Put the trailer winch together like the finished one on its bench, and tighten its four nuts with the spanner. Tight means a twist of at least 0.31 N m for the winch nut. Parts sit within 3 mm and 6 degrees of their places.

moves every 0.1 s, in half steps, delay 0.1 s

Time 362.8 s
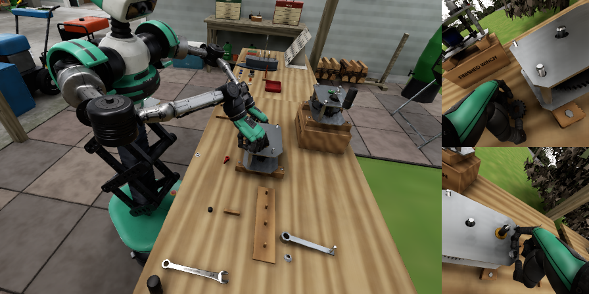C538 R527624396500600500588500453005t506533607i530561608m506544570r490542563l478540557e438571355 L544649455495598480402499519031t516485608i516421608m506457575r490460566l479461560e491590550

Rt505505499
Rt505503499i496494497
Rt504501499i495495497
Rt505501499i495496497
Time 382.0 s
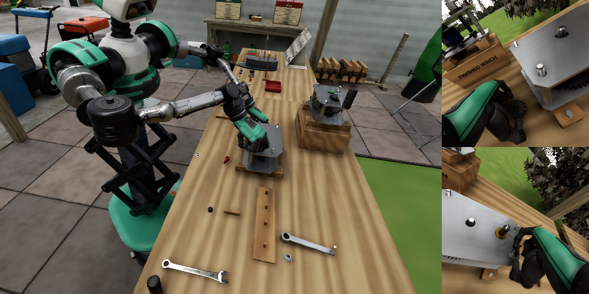C538 R528624396500600500588500453009t510530607i527565609m506544570r490542563l478540557e438572355 L544649455495598480402499519031t516485608i516421608m506457575r490460566l479461560e491590550

Rt502507499i497493498
Rt506508499i496492498
Rt506505499
Ri497497499
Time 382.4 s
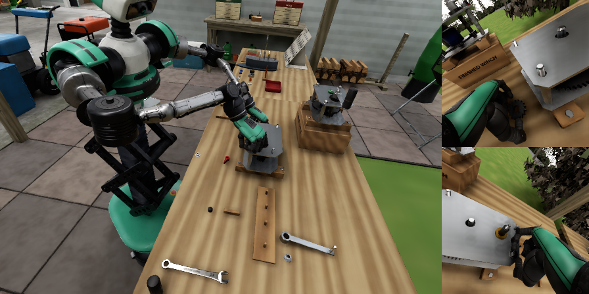C538 R528624396500600500588500453000t509537606i527557607m506544570r490542563l478540557e438572355 L545649455495598480402499519031t516485608i516421608m506457575r490460566l479461560e491590550

Rt504501499
Rt504501499i496498498
Rt505501499i496498498
Rt506501499i496498498
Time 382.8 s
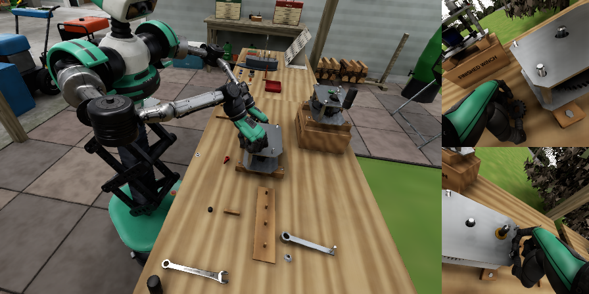C538 R528624396500600500588500453000t512537606i525558608m506544570r490542563l478540557e438572355 L545649455495598480402499519031t516485608i516421608m506457575r490460566l479461560e491590550

Rt506502499i496497498
Rt506502498i497497498
hold
Rt502496501i498503501
